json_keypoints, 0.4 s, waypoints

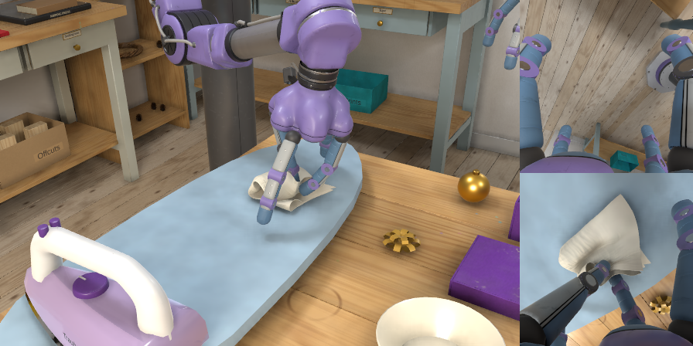R 647 -342 82, -16 -7 -99, 92 36 -17, 0, tips 0 -5 182, 121 0 175, 0 14 182, -121 0 174. L 736 258 194, 0 0 -100, 0 -100 0, 195, tips 0 110 179, 110 0 179, 0 -110 179, -110 0 179. Camera 1244 -911 551, -68 55 -48, 65 76 -4
{"right": {"points": [666.1, -334.7, 199.9, 638.2, -346.0, 83.4, 656.5, -338.9, 80.0], "thumb": [0.0, -5.0, 181.6], "index": [121.0, 0.0, 174.6], "middle": [-0.1, 13.9, 182.3], "ring": [-121.2, 0.0, 174.2]}, "left": {"points": [736.4, 258.2, 313.6, 736.5, 150.5, 193.6, 736.4, 365.9, 193.6], "thumb": [0.0, 109.8, 178.8], "index": [109.9, 0.0, 178.8], "middle": [0.0, -109.9, 178.8], "ring": [-109.9, 0.0, 178.8]}}

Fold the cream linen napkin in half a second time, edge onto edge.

{"right": {"points": [615.3, -354.9, 233.4, 610.8, -356.3, 113.0, 630.0, -350.9, 113.9], "thumb": [0.0, 4.8, 176.9], "index": [120.5, 0.0, 174.6], "middle": [0.0, -0.7, 174.5], "ring": [-121.2, 0.0, 174.1]}, "left": {"points": [736.3, 257.9, 313.6, 736.4, 150.3, 193.5, 736.3, 365.7, 193.6]}}
